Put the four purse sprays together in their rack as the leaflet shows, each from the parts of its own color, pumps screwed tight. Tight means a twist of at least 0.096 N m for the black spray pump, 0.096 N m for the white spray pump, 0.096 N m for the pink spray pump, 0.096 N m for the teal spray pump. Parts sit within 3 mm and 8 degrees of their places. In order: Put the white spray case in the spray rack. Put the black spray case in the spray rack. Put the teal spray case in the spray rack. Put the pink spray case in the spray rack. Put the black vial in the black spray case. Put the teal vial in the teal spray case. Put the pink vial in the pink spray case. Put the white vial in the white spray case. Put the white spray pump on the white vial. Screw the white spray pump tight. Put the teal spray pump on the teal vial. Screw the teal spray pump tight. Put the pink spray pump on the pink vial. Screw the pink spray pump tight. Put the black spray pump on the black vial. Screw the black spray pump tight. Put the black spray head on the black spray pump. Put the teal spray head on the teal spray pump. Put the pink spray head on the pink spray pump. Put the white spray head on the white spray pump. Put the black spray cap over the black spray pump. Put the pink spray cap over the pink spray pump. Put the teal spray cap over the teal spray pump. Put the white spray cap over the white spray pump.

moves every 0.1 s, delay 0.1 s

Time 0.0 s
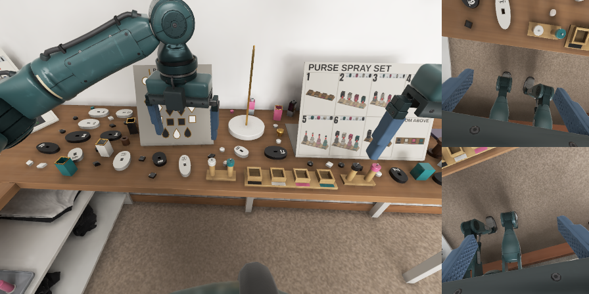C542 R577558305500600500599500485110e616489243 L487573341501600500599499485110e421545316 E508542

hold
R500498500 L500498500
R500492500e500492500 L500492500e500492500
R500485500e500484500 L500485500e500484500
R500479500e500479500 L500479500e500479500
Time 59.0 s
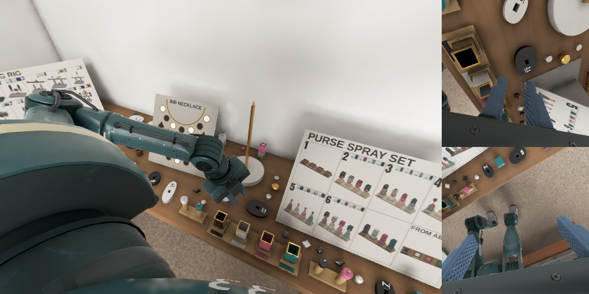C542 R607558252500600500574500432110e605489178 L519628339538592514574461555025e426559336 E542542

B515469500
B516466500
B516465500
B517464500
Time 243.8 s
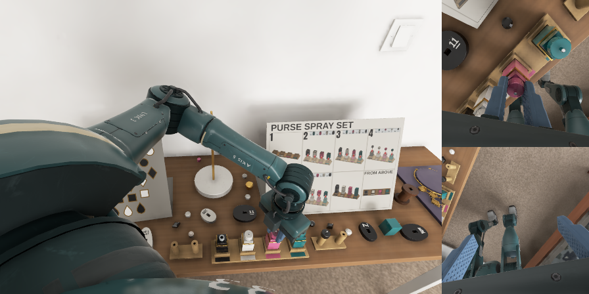C542 R607558252500600500574500432110e604489178 L541638316500600500555500416021e476562346 E542542

hold
hold
L500500500
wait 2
L500485500e500489503
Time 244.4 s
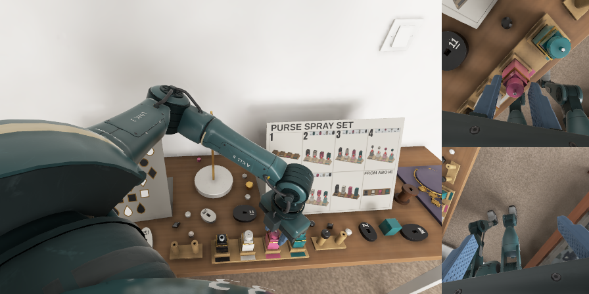C542 R607558252500600500574500432110e604489178 L541638316500600500554500416037e476562346 E542542

L502471500
L513468502
L526474502
L539485499
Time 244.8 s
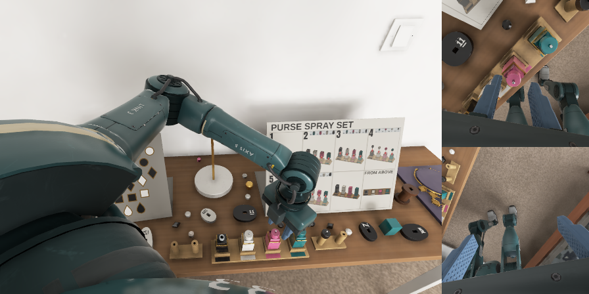C542 R607558252500600500574500432110e604489178 L545627316500600500554500416037e481555347 E542542

L546497496
L549506496
L548511500
L542515505501500499500
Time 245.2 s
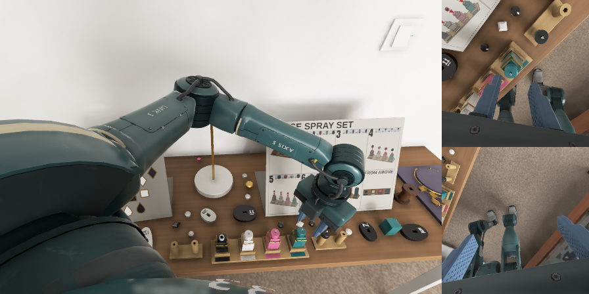C542 R607558252500600500574500432110e604489178 L565626315499600500554500416037e499557340 E542542

L533517508
L519512506
L506505503
hold
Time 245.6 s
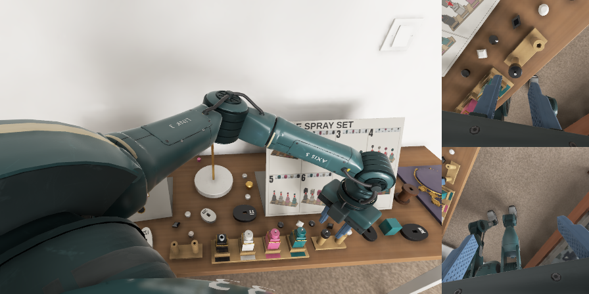C542 R607558252500600500574500432110e604489178 L576631317500600500554500416037e506559336 E542542

hold
hold
hold
L500518501
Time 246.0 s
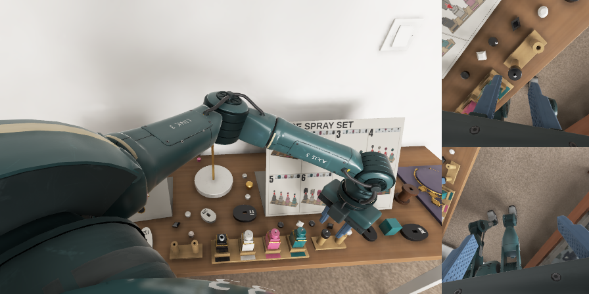C542 R607558252500600500574500432110e604489178 L576632317500600500554500416037e506560336 E542542

L501534501
L501528501
L500512500
L500503500
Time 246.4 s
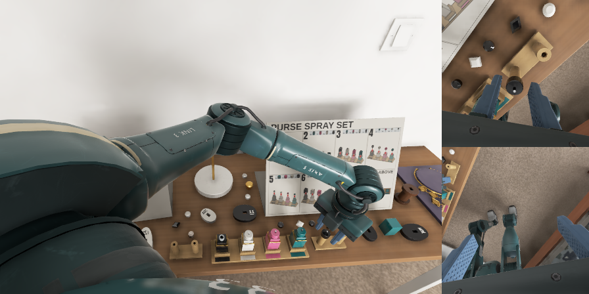C542 R607558252500600500574500432110e604489178 L577642317500600500554500416037e507564333 E542542

L500501500
hold
L500500500500500500463
hold
hold
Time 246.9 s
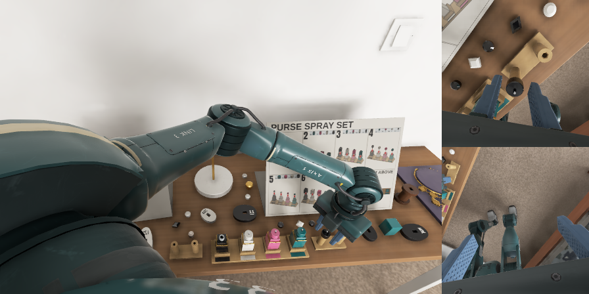C542 R607558252500600500574500432110e604489178 L577642317500600500554500416029e507565333 E542542

hold
hold
hold
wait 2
L500488501
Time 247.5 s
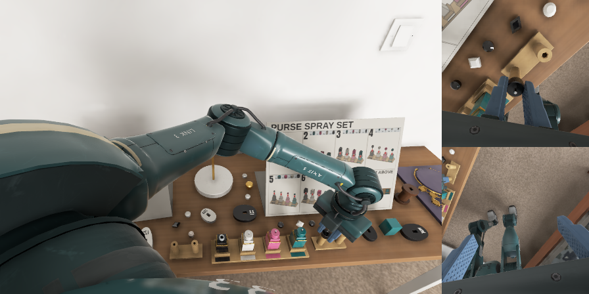C542 R607558252500600500574500432110e604489178 L577642317500600500554500416021e507565333 E542542

L500475501
L500466500
L500462499
L500459500
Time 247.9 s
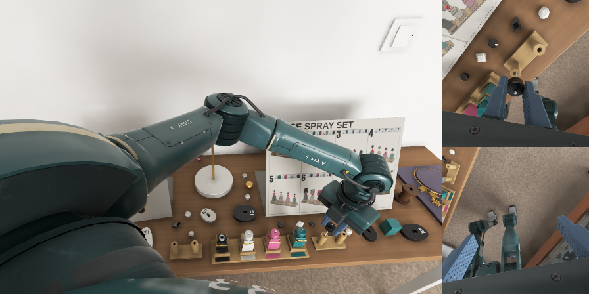C542 R607558252500600500574500432110e604489178 L577631317501600501554500416021e506560335 E542542

L500459501
L500465500
L500471500
L500484500
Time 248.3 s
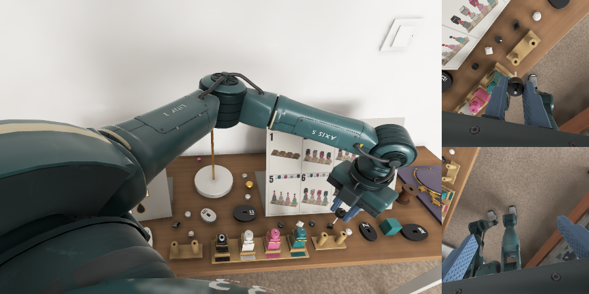C542 R607558252500600500574500432110e604489178 L577613317500600501554500416021e505550338 E542542

hold
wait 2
L500500500
B499502501
B495506505
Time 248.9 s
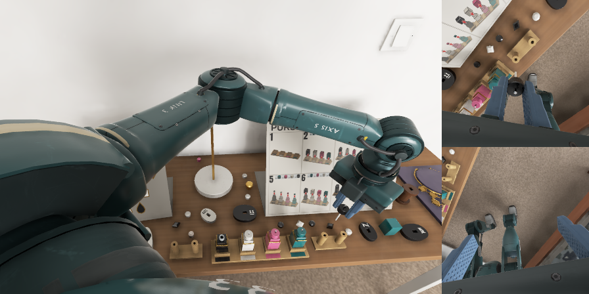C542 R607558252500600500574500432110e604489178 L577612317500600500554500416021e505550338 E542542

B491512511
B486518517
B482523522
B479527525
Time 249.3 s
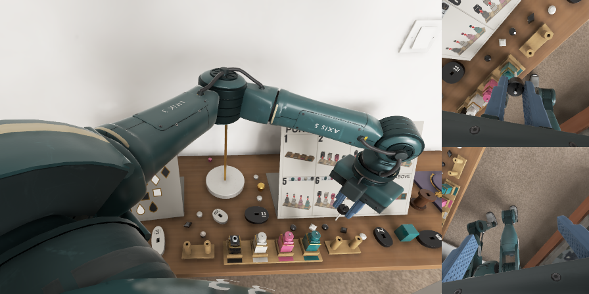C542 R607558252500600500574500432110e604489178 L577612317500600500554500416021e505550338 E542542

B477531528
B475533530
B473534532
B473534532
